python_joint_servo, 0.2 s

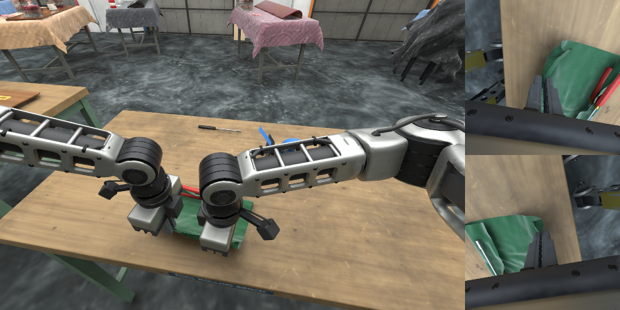R joints 80 10 -99 109 77 -84 22, 308 29 899, 0 0 -100, -98 20 0, 2. L joints 100 44 -122 124 82 -65 -22, 337 159 899, 0 -1 -100, 98 -22 0, 6. Torso joints 448. Base. Camera 123 4 1326, 73 3 -68, 5 -100 0
right.servo_j([1.391, 0.176, -1.725, 1.905, 1.337, -1.458, 0.392])
right.gripper.move(0.002)
left.servo_j([1.741, 0.760, -2.121, 2.170, 1.428, -1.141, -0.383])
left.gripper.move(0.006)
torso.move(0.448)
base.move(0.000, 0.000, 0.000)

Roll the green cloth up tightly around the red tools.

right.servo_j([1.408, 0.178, -1.703, 1.917, 1.360, -1.476, 0.404])
right.gripper.move(0.000)
left.servo_j([1.764, 0.771, -2.105, 2.186, 1.456, -1.162, -0.380])
left.gripper.move(0.005)
